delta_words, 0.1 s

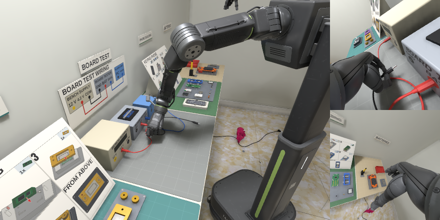R 407 77 1332, 0 100 0, -46 0 89, 81, tips 13 -10 103, 18 89 104, 3 89 105, -11 90 102, -24 88 86. L -72 561 700, -19 98 5, 27 0 96, 1, tips 16 -28 90, 16 -47 92, 5 -38 53, -9 -35 47, -18 -35 43. Base. Camera 596, 0 52 85, 100 1 0

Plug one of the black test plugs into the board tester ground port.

R right 0 tipaway 0 L left 10 away 4 tipaway 0 close 1t501494498i501506497m500500500r500501500l500500500 B500500500
